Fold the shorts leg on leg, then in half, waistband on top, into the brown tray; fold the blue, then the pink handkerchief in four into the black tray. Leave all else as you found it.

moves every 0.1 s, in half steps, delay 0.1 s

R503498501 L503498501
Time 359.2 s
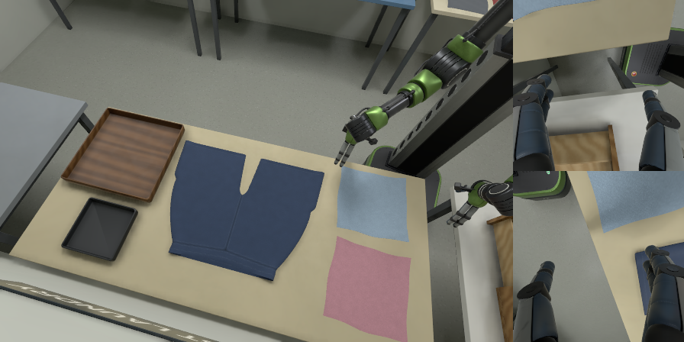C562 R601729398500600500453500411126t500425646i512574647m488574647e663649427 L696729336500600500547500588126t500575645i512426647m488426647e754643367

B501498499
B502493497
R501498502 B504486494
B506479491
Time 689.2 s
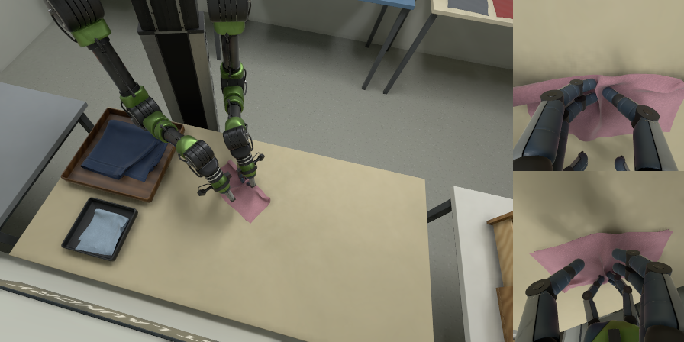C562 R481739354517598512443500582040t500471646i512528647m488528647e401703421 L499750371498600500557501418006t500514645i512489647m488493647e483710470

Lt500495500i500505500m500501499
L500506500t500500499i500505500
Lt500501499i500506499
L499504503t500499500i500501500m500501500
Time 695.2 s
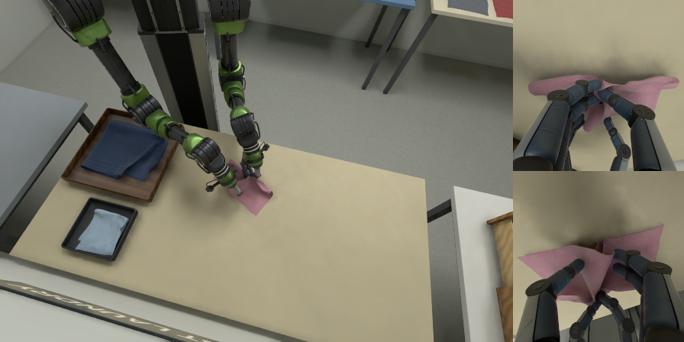C562 R486745362516598513437500578040t500471646i512528647m488528647e401704424 L503742376492599494563500423000t500508644i512496646m488497645e481710475

R511510488
R513510487499500498500
R512508490
R511508491
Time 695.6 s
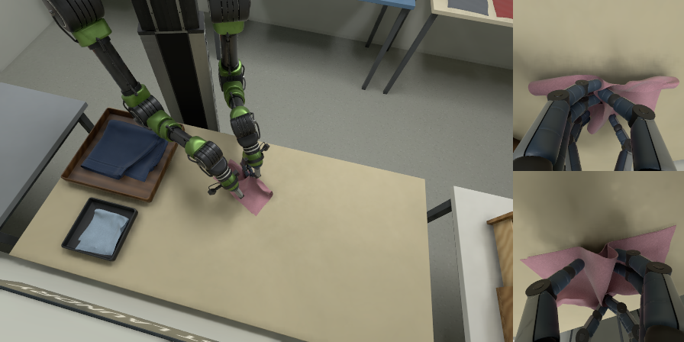C562 R488747360516598513437500578040t500471646i512528647m488528647e403703422 L503742376492599494563500423000t500508644i512496646m488497645e481710475

R509504492
R507504493
R506502494
hold
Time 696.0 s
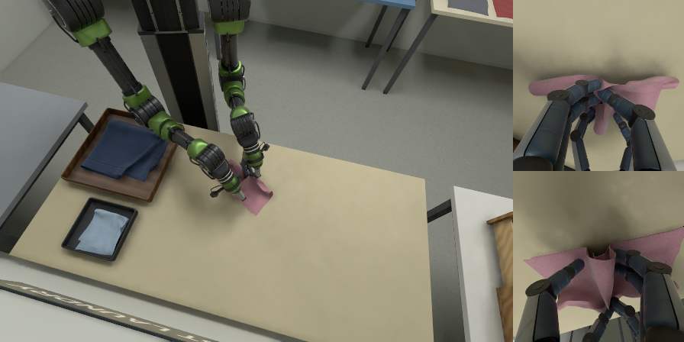C562 R490748358516598513437500578040t500471646i512528647m488528647e405702421 L503742376492599494563500423000t500508644i512496646m488497645e481710475

hold
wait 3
R499498503 L497496502
R501498504498500501500 L498494501498500501500
R502498506498500504500 L498492501497500502500
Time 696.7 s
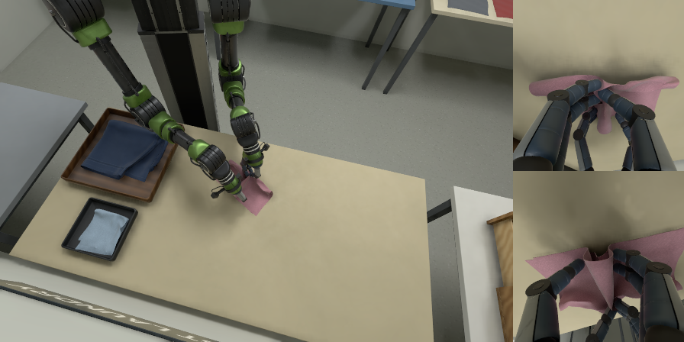C562 R490749358516598513437500578040t500471646i512528647m488528647e405702421 L503741376492599494563500423000t500508644i512496646m488497645e481710475

R503500508496500505500 L499492503495500503500
R504500509496500505500 L499490503495500503500
R504500509496498505500 L499490503496500505500
R503498508 L498490501
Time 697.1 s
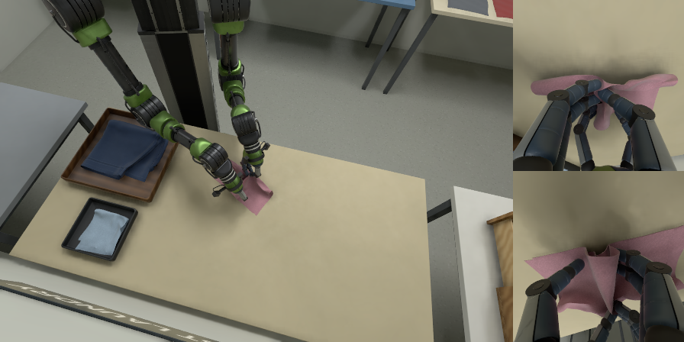C562 R491749359514598511437500578040t500471646i512528647m488528647e406702421 L503740376490599491563500423000t500508644i512496646m488497645e481709475

R502498506498498504500 L498492501497500502500
hold
hold
hold
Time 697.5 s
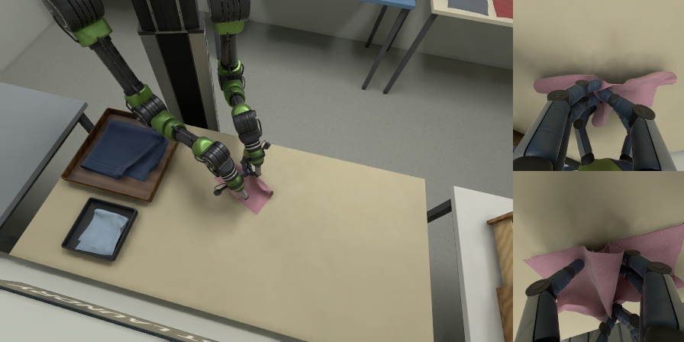C562 R491749359512599510436500577040t500471646i512528647m488528647e407701421 L503739376488599490563499423000t500508644i512496646m488497645e480709476

hold
Rt500504500i500496500m500496500
Rt500505500i500495500m500495500
Rt500505500i500495500m500495500
Rt500505500i500495500m500495500
Rt500505500i500495500m500495500
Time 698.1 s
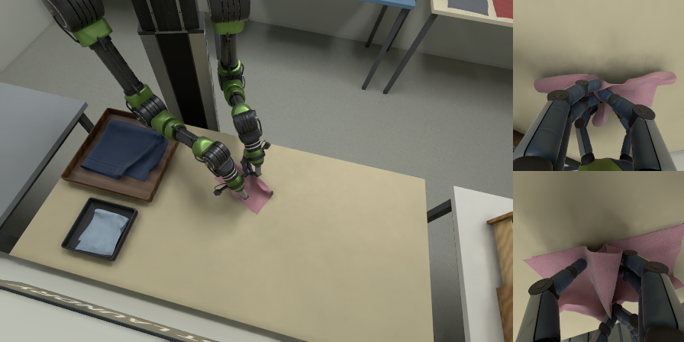C562 R492749359512599510436500577032t500475645i512523647m488524647e407701421 L503739376488599490563499423000t500508644i512496646m488497645e480709476

Rt500505500i500495500m500495500
Rt500505500i500495500m500495500
Rt500505500i500495500m500495500
Rt500505500i500495500m500495500
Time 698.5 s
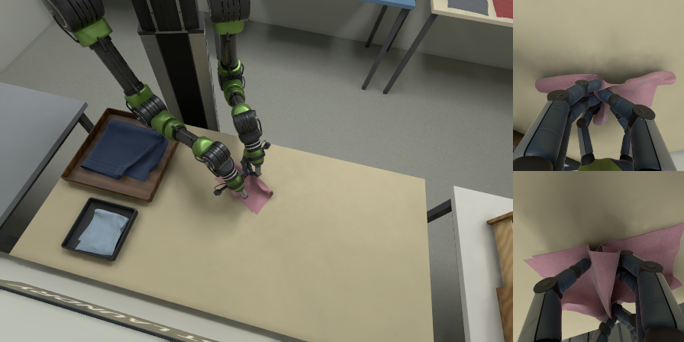C562 R492749359512599510436500577020t500481645i512518647m488518647e407701421 L503739376488599490563499423000t500508644i512496646m488497645e480709476

Rt500505500i500495500m500495500
Rt500505500i500495500m500494500
Rt500505500i500495500m500494500
Rt500505500i500495500m500494500
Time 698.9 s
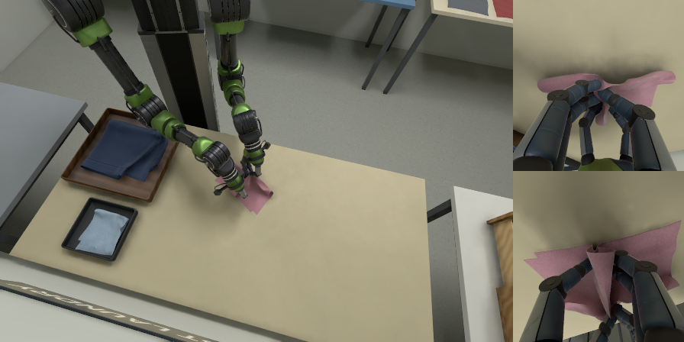C562 R492749359512599510436500577008t500487646i512512647m488513647e407701421 L503739376488599490563499423000t500508644i512496646m488497645e480709476

Rt500505500i500494500m500494500
Rt500505500i500494500m500494500
Rt500506499i500493499m500493499
Rt500502499i500492499m500492499
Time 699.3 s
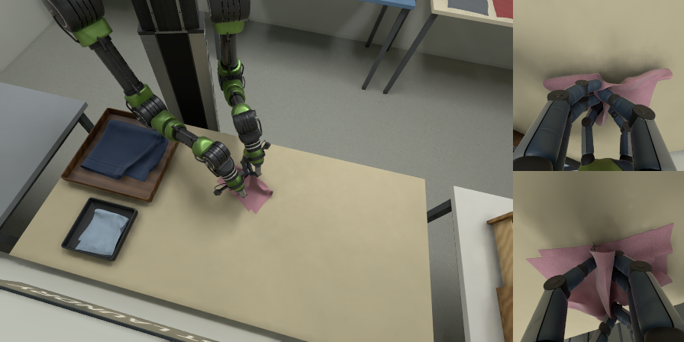C562 R492749359512599510436500577001t500490647i512508648m488508648e407701421 L503739376488599490563499423000t500508644i512496646m488497645e480709476

Rt500514494i500489495m500488495
Rt500525487i500481490m500480490
Rt500533480i500475486m500474485
Ri500475486
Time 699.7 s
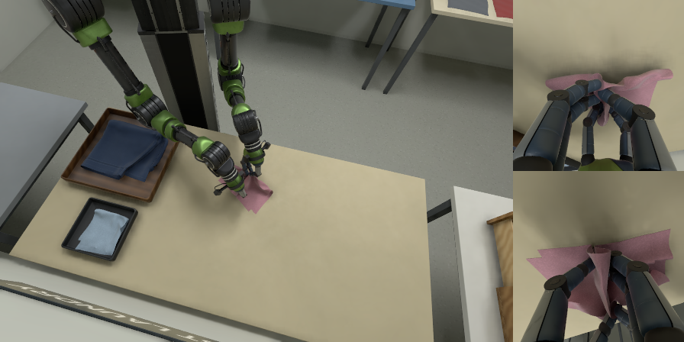C562 R492749359512599510436500577000t500490647i512506648m488506649e407701421 L503739376488599490563499423000t500508644i512496646m488497645e480709476

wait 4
R498500501
hold
hold
hold
R497492499500502500500 L499494503
R496486501 L499492503
R494476499499504498500 L499486503500502500500
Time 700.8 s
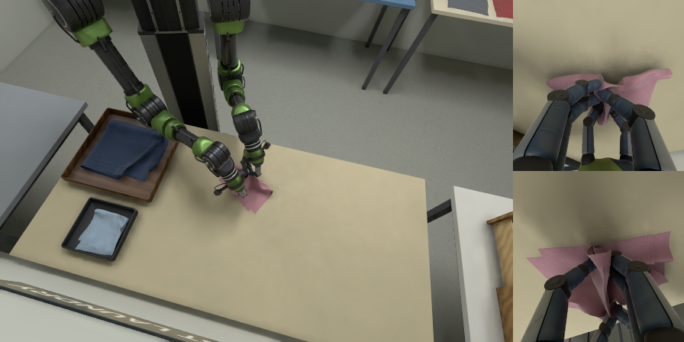C562 R492749359512599510436500577000t500491646i512506648m488506648e407701421 L503739376488599490563499423000t500508644i512496646m488497645e480709476

R493468500499504498500 L501480502
R493460500499504498500 L501474502
R491454501499504498500 L501470502501502497500
R491452501499504498500 L501468502
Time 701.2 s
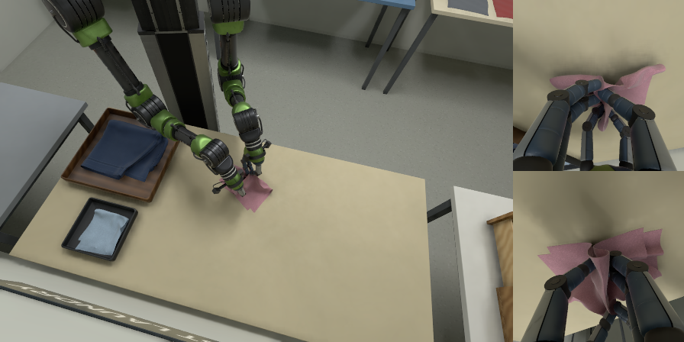C562 R491744359513599509438501578000t500491646i512506648m488506648e406702421 L503737376488599490563499422000t500508644i512496646m488497645e480709475

R490450499499504498500 L499468503
R490450499 L499468503
R492452498 L498466501501500497500
R490452499500502500500 L497464499501498497500
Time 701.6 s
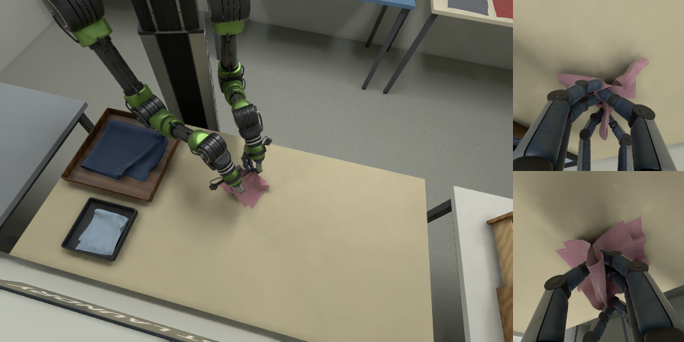C562 R490737359514599508440502580000t500491646i512506648m488506648e406702421 L504732376489599490562499422000t500508644i512496646m488497645e481710473

R490452499499502498500 L496462498
R487454499 L495462496501496497500
R486454497 L493464497
R485456495497502499500 L491464497
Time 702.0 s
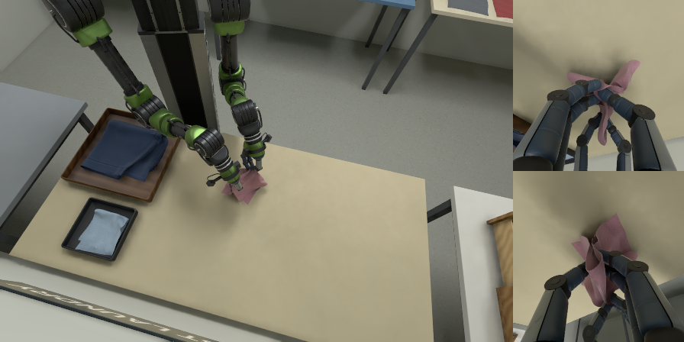C562 R488729358515599508440502580000t500491646i512506648m488506648e407701421 L503726375491599490563498422000t500508644i512496646m488497645e482710470

R485456495 L489462495499498498500
R482458495 L489464495
R481460496499502498500 L488462493499498498500
R480462494 L487464494501500497500
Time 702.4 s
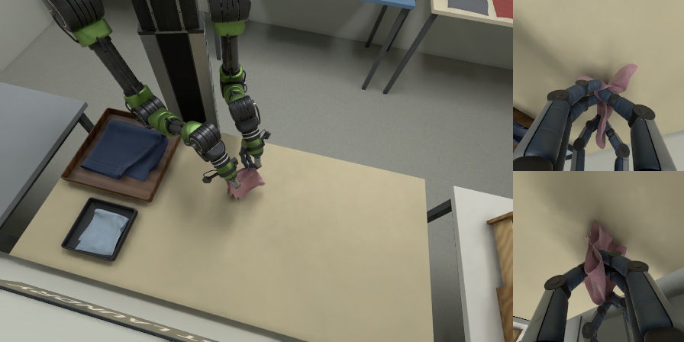C562 R486722357515599507441503581000t500491646i512506648m488506648e407701420 L502720374492599490564497423000t500508644i512496646m488497645e483711466

R478462493499504498500 L486464493501502497500
R476464492499506498500 L485466491501504497500
R476464492500508500500 L482466490499506498500
R476468492500506500500 L482468490499506498500t500477486
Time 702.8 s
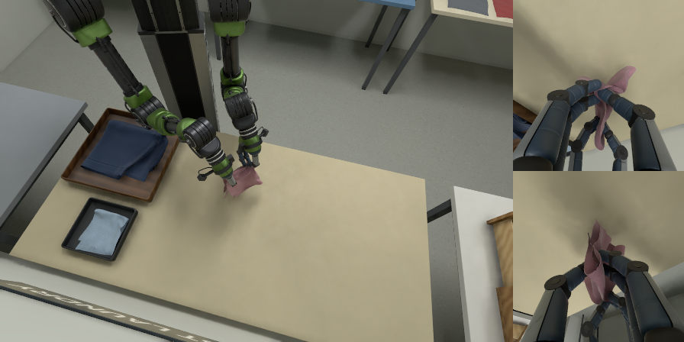C562 R483716356516599506443505582000t500491646i512505648m488506648e407701419 L500715372493599490563496422000t500508644i512496646m488497645e484711461

R477472494500506500500 L482472490
R480478494 L486478493499504498500
R483484497499504498500 L489484495
R489490498 L493490497
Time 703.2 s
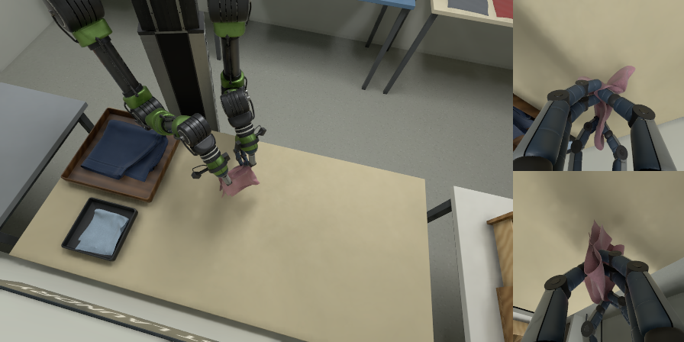C562 R480712355517598505445505584000t500491646i512506648m488506648e406700418 L497710371493599489561495421000t500508644i512496646m488497645e484711456

hold
hold
hold
L499500503500500500500
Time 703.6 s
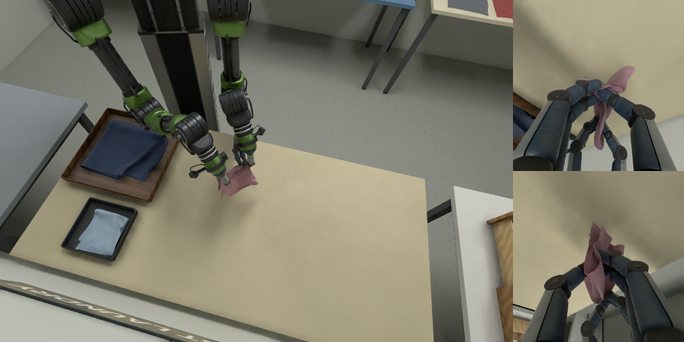C562 R479710355517598505446505584000t500491646i512505648m488506648e406701418 L496709370494599489560495420000t500508644i512496646m488497645e484711455

hold
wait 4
R489498498498504501500 L493498497500502500500
R481498493498506501500 L486498493500504500500
R468496488498510501500 L476498485499508498500
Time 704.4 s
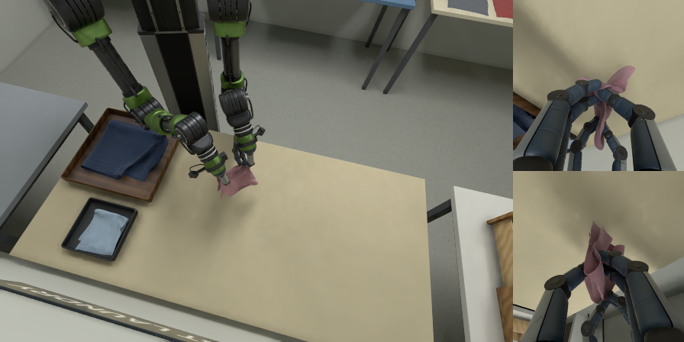C562 R479710354517598504447506585000t500491646i512505648m488506648e406701418 L496709370493599489559495420000t500508644i512496646m488497645e484711455

R458496484499512498500 L467496476499512498500
R448496479499514498500 L459496470498516497500
R437496474497518499500 L448494465496518498500
R427494469497520499500 L438494457496520498500
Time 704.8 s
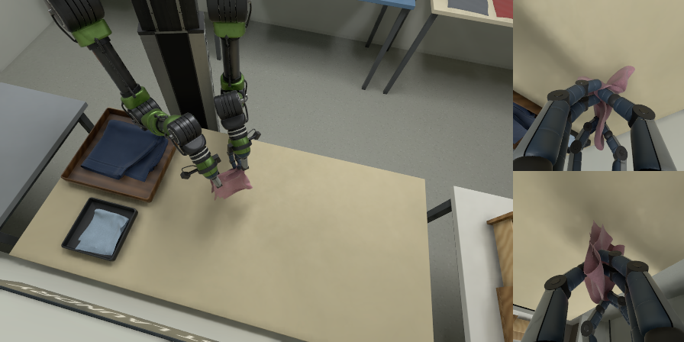C562 R473710351518598502453506588000t500491646i512505648m488506648e404702418 L491708365493599489554494416000t500508644i512496646m488497645e484711452

R419494467496524498500 L430494452496522498500
R412492465496526498500 L423494448496524498500
R409492464494526499500 L420494447494526499500
R406492463496526501500 L417494447494526499500
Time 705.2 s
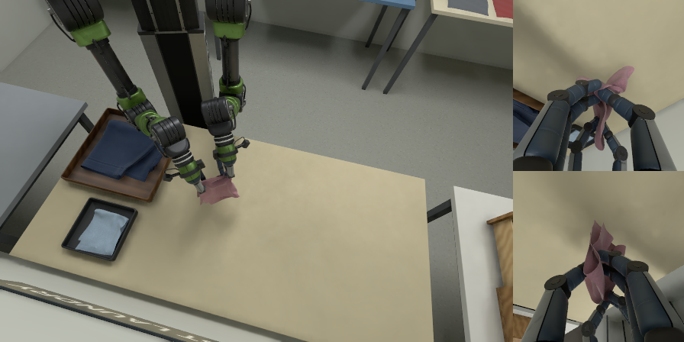C562 R460709346519598498465509593000t500491646i512505648m488506648e398703419 L480708357493599488543492410000t500508644i512496646m488497645e483710446

R408494465496526501500 L415496448494526499500
R406494466496526501500 L415496448494526499500
R407496468494524499500 L414496449494526499500
R407496468494524499500 L414498449494524499500
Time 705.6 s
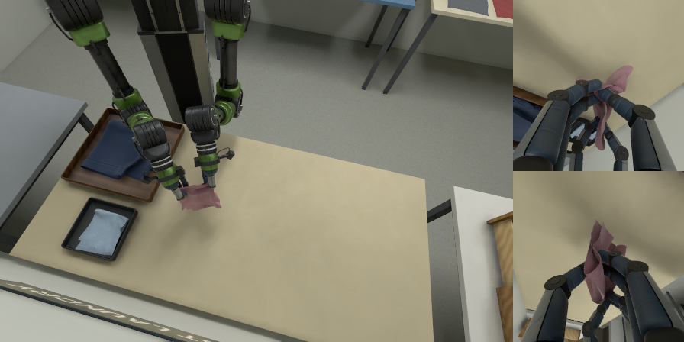C562 R445708339519598493478511597000t500491646i512505648m488506648e393705419 L466707349492599486529489405000t500508643i512496646m488497645e480709439

R407496468494524499500 L414498449493524500500
R407498468493524500500 L412498450493524500500
R407498468493524500500 L412500453494524502500
R408498470493522500500 L412500453494522502500
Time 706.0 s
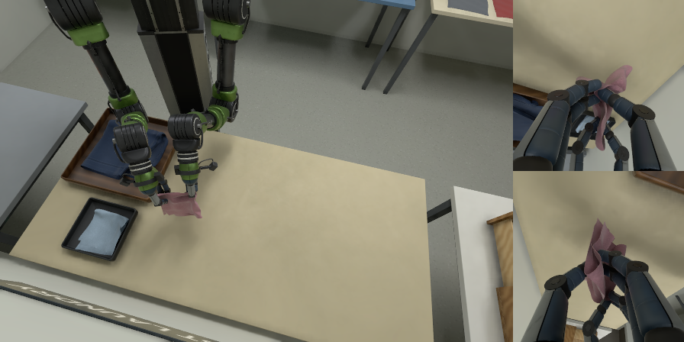C562 R430708334518597487492514599000t500491646i512505648m488506648e388706421 L452707340491598484516486402000t500508643i512496646m488497645e476707432

R408500470496522501500 L412500453494522502500
R408498470494522502500 L410500454493520500500
R408498472493522500500 L410500454493520500500
R408498472493522500500 L409500457493520500500
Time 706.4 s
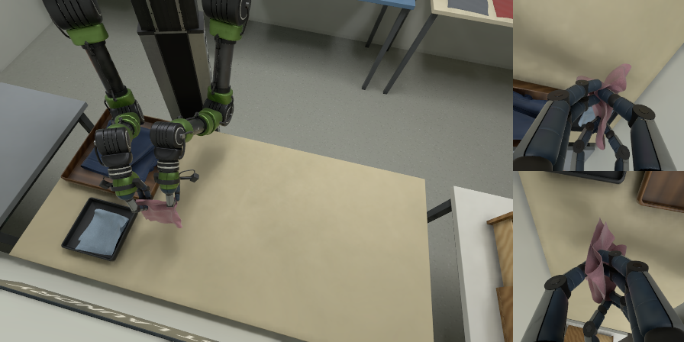C562 R415708328516597482504517598000t500491646i512505648m488506648e384707421 L438707332489598483504483402000t500508643i512496646m488497645e471705426

R409500474493522500500 L409500457494522502500
R409500474494520502500 L409500460492522503500
R407500475494520502500 L409500460492520503500
R407500475494520502500 L407502461491520501500
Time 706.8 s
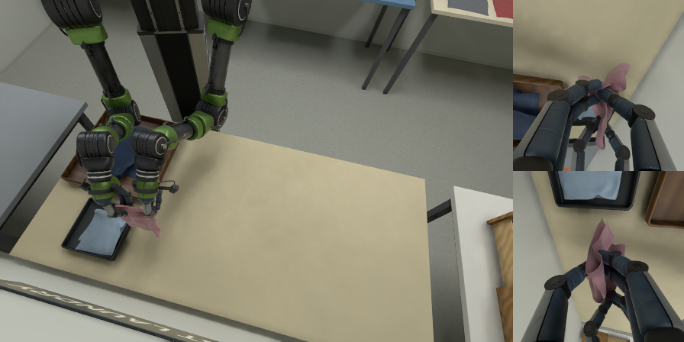C562 R400708323514596477515521597000t500491646i512505648m488506648e380708422 L423707325487597481492480402000t500507643i512496646m488497645e466701420

R408498477493520500500 L407502461491520501500
R407500480491520501500 L406500463492520503500
R409500481491520501500 L408500465492520503500
R407500482492522503500 L407502468492520503500
